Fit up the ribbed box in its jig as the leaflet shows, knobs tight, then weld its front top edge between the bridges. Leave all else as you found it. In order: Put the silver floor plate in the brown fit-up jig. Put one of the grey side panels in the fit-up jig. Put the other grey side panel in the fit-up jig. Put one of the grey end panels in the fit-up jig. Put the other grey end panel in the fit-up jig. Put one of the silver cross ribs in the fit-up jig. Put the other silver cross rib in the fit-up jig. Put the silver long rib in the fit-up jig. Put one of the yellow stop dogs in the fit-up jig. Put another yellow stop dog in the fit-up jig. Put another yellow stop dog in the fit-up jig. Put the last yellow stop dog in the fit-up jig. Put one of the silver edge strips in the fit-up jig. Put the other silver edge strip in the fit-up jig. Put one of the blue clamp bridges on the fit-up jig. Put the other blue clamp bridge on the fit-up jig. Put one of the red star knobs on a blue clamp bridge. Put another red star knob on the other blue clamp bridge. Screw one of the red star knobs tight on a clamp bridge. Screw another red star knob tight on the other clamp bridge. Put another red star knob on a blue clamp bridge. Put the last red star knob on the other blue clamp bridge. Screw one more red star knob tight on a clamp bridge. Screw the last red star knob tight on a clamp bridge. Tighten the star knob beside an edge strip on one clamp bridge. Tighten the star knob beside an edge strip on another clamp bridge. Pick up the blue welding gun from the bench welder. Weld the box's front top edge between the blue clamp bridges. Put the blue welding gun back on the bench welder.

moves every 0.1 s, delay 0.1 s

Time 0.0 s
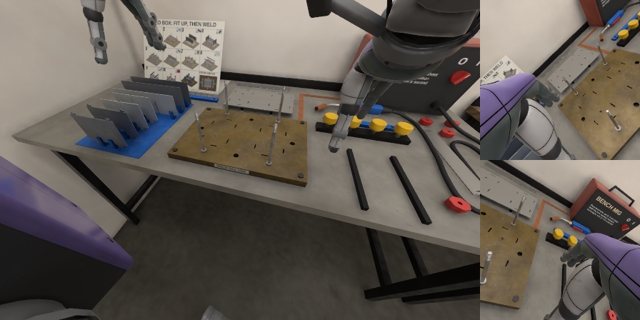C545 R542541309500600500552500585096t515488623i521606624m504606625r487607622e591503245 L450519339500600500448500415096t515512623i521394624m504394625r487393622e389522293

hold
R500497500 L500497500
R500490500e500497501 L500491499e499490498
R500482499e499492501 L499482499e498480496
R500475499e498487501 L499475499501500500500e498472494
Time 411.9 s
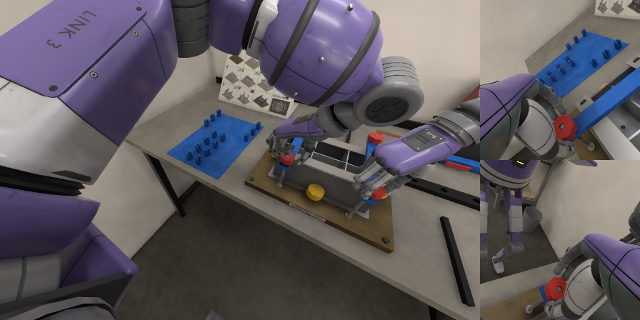C545 R571574299499600499401499486041t515519625i524575625m506575626r490540566e606529235 L529574324500600501579500439041t515481624i524425626m506425625r490460566e480502317

Rt500506500i500495500m500494500 Lt500495500i500506500m500505500
R500500500500501499500 L500500500500501500500i500506500
R500500500500502500500t500505500i500495500m500494500 Lt500495500i500506500m500505500
R500500500500502500500t500500499i500495500m500494500 L500500500500502500500t500496500i500502500m500505500
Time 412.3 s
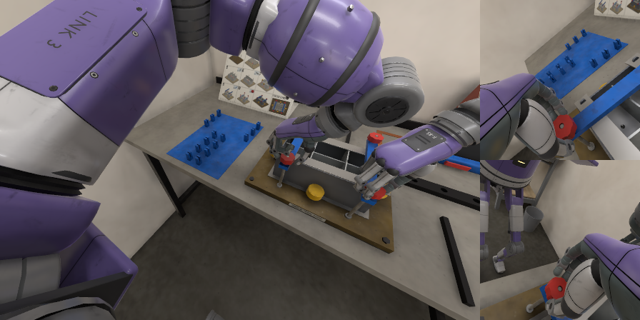C545 R571574299500600500401499486033t515522625i524572625m506570626r490540566e606529235 L529574324500600501579500438034t515478624i524430626m506428625r490460566e480502317

R500500500500516500500i500495500m500499499 L500500500500516500500t500501500m500505500e492494500
R500500501500538499500i500495500 L500500500500537500500t500499500i499503499m501500500
R500500500501553500500i500498500m500500499 L500500500500552500500t500493498i499507498m500501499r500500499e467490505
R501500501501557500500t501507499i499497499m500494499r500500499 L500500500500557500500t501486497i499509498m500505498r500500497
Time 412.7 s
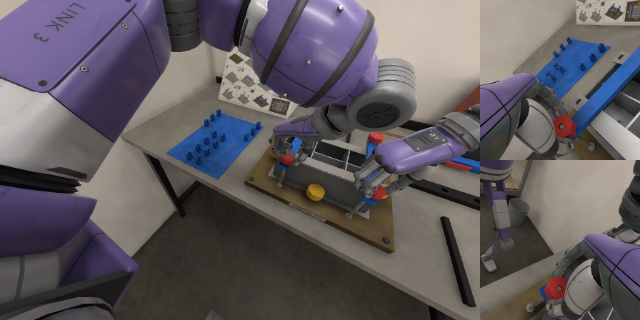C545 R571574299500600499401500512031t515522624i524567626m506569626r490540566e609528229 L529574324500600500561501421031t515477625i524431626m506432625r490460566e476500317

R501500501501556500500t501513498i499494498m500491498r500500497e510484460 L500500500500555500500t501482495i499512497m499508497e453498508
R501499501501550500500t502517497i499492498m500489497e505480470 L500500500499549500500t502484496r500500497
R501499500502547501500i499492498r500500497 L500500500499546500500r500500497e452511507
R501500500501544501500t501515496m499489496r500500497e500482487 L501500500500544500500i498512497m500507498
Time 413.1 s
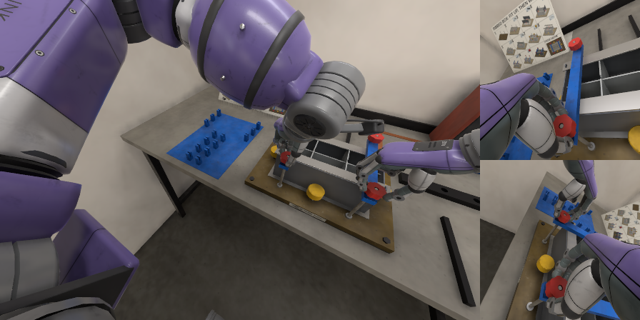C545 R571574299501600499437501577027t515525624i524566625m507568626r490540564e613523213 L529574324500600500488500401028t515474624i524431626m506433625r490460563e459499320

R501500500501543500500i498491497 L500500500500543500500r500500497e455520504
R501500500500544499500r500500497 L500500500499544500500t502484496r500500497
R502500500501545500500r500500497e494487516 L500500499499544500500
R502500500501546500500 L500500499499545500500r500499498
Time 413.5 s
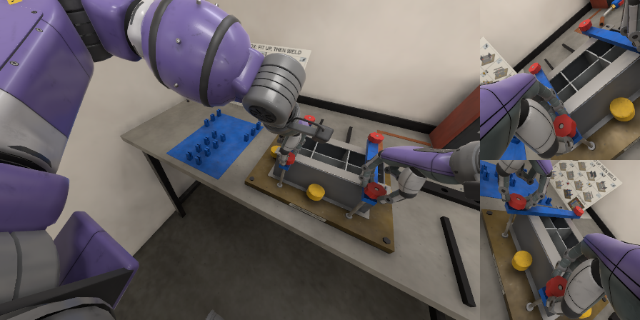C545 R570574299501600500494500600027t516525624i524566625m506568626r490540561e612517211 L529574325499600500432500427028t515475624i524431626m506433625r490460559e441506322

R502499499501545499500t500515496r500501497 L500500499499544500500e482506497
R502500499500542499500 L500500499499541500500
R502500499500541500500 L500500499499540500500r500499499e494520504
R501500499500542500500t498515496r500501499 L500500499499541500500e501537509
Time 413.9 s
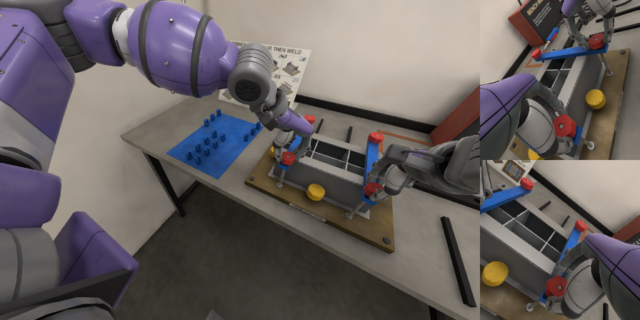C545 R571574299501600501554499584027t517525624i524566625m506568626r490541557e608512223 L529574325499600500402500480028t515475624i524431626m506433625r490459557e433509321

R501500499500544499500 L500500499499544500500e509542511
R501500498499547499500e476492539 L500500499500547500500r499499499
R501500498499552500500e468481539 L500501499500553500500
R500500498499555500500e462473536 L500501499500556500500
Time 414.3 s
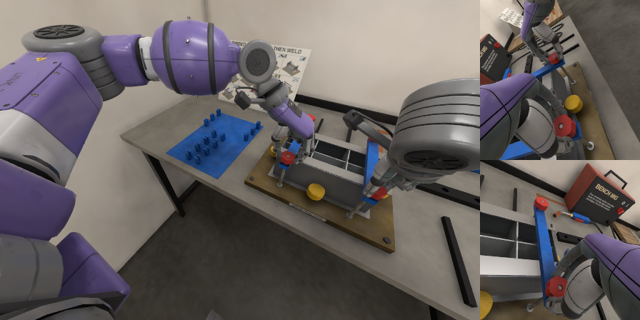C545 R571573300501600501593499537027t516525624i524566625m506568626r490542556e600510238 L529573325500600500409500541028t515474624i524431626m506433625r490458557e436523325

R500500497500558500500i499493498r500501500e461475532 L500500499500558500500
R499500498500551500500e469485524 L500500499500550500500
R499500498500530500500 L500500499500529501500
L499500499501510501500
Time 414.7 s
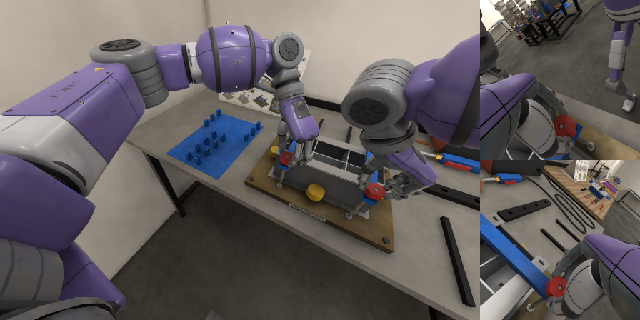C545 R571574300501600501593499462027t516524624i524566625m506568625r490543556e586501251 L529574324500600499462501593027t515475624i524431626m506433625r489457556e454527327

hold
hold
R499500499500500500500
hold
hold
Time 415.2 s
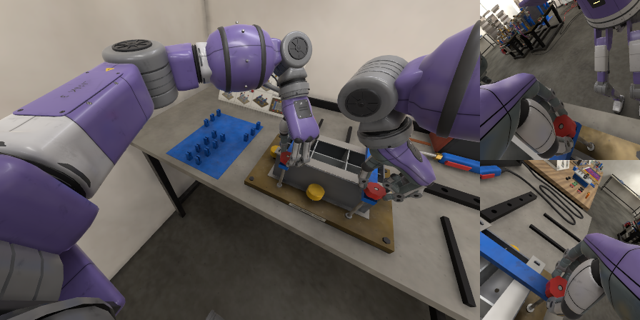C545 R571574300501600501589499454027t515524624i524566625m506568625r490543556e585501252 L529574324500600500471500596027t515475624i524432626m506433625r489457556e457527327

hold
R500500500500500500500
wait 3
R499500498499499501500t499513497i499495499m500492497 L499500500500499500500t502487497i499509498m500504499
R498500498499494501500t500505499i500498500m500497499 L499500500500495500500t501495499i500504499m500502499
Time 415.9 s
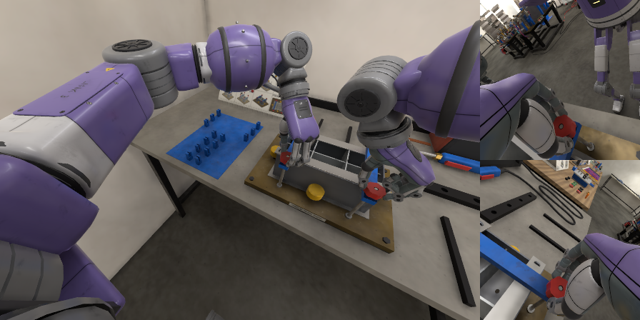C545 R571574300502600501589499454027t515524624i524565625m506568625r490543556e585501252 L529574325500600500471500596027t515475624i524432626m506433625r489457556e457527327

R498500498499475501500t500499500i500501500m500501500 L499500500501476500500t500501500i500499500m500499500
R498500498499455501500t499499500m500501500 L498500500501455500500t500501500m500499500e456496498
R497500498500443500500t499498500i500501500m500502500e522491470 L498500500501443500500t501502500i499498500m500498500
R498500499500441500500t498498500i500502500m500503500 L498500500500441499500t501502500i500498500m500498500
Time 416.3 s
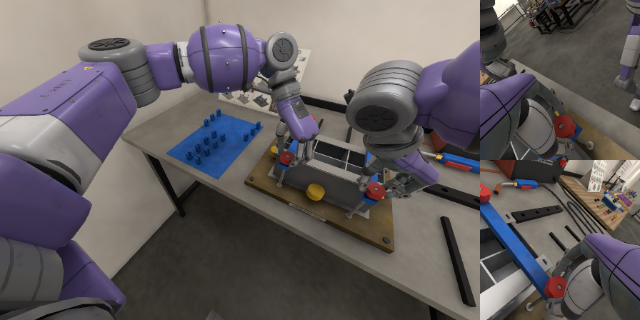C545 R571574299500600500600500495031t516522624i524568625m506569626r490543556e588500248 L529574325499600500434499575032t514477624i524430626m506431625r489457556e448526327

R498500500500447501500t499496500i500504500m500506500r500499501e526497462 L499500500500446498500t500505500i500494500m500496500r500500501e462483491
R498500500500452501500t500497500i499505499r500498505e527507462 L499500500500452498500t500504500m500496500r500501505
R498499499500455501500r500499505e529518461 L500499500500455498500i500497500m500496500r501503506
R500500499500456501500r500499505 L500499499500456499500m500498500r501502507
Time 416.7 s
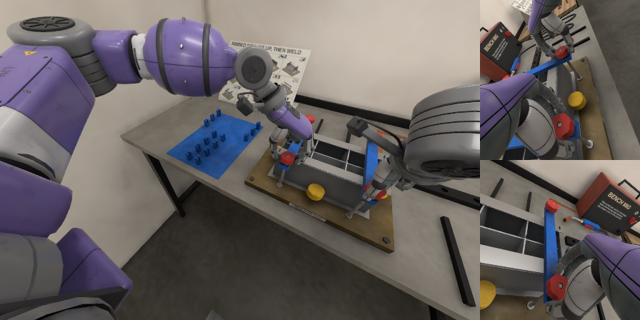C545 R570574299500600500578500563040t515519624i524574625m506575626r490542559e599499234 L529574325499600500401499512041t514481624i524425626m506426625r489458559e433520324

R501500499501457501500r500499505 L500499498500458500500r500501505
R501500499501457501500i500500501r500499505 L500500499500458500500r500500504e508497502
R500500499500456501500 L501500500500455499500
R501500500500455501500e508508475 L501499500501453499500
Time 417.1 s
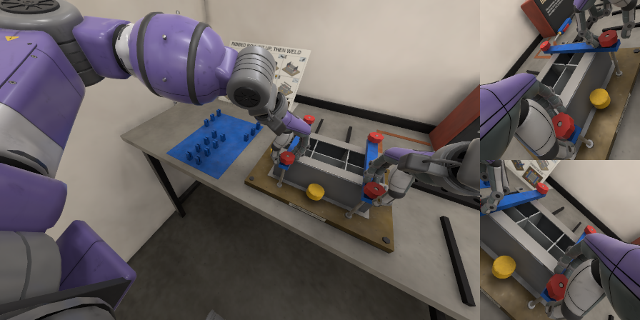C545 R570574299500600499527501596041t515519624i524575625m506575626r490540565e608507218 L528574324499600500412499453042t515481624i524425626m506425625r490460565e432515323

R501501500500456501500 L501500500501455499500
R502500500501459501500 L501500499501459500500e538490504
R501499501501460501500e506524499 L501500499500459500500
R501499501501458501500e507534504 L501500500500458501500
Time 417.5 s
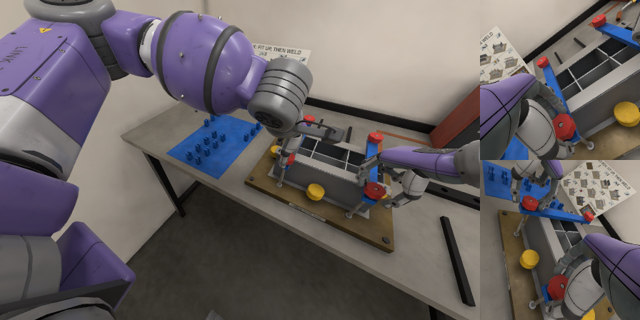C545 R570574299500600499467501594041t515519624i524575626m506575626r490541566e611510211 L529574324501600501455501411042t515482624i524425626m506425625r490460566e444513325

R501500500500456501500e505538514 L501500500500457501500
R501501500500453500500 L500501500499453501500e547496496
R501501501500448500500 L500501499499448500500e549484489
R500500501500443500500 L500501499499443501500e551475482
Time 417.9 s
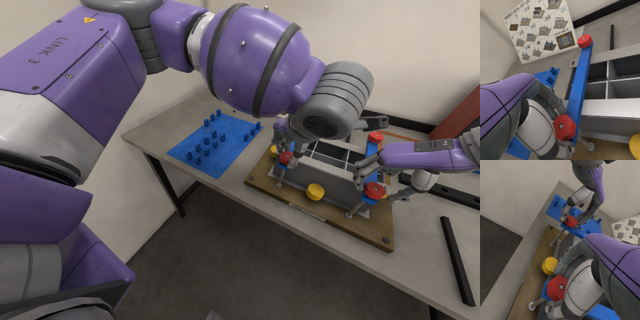C545 R570574299500600499417501556041t515519624i524575626m506575626r490541566e612523216 L529574324501600500518500402042t515482624i524425626m506425625r490460566e461510324

R500500501500441501500 L501499500500441501500e548474478
R500500501500453501500 L501499500500453501500e535482482
R499500501500475500500 L500499500500475500500
hold
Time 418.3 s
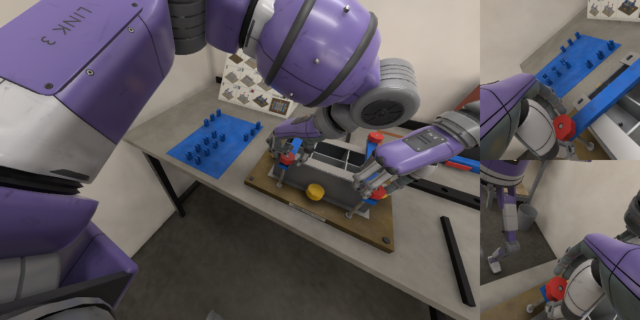C545 R570574299498600499401498488041t515519624i524575626m506575626r490541566e606527233 L529574324500600501578500437042t515482624i524425626m506425625r490460566e479501317

hold
hold
R501501500t500504501i500494500m500494500 L501500500500501500500t500495500i500506500m501505500
R501501500500501500500
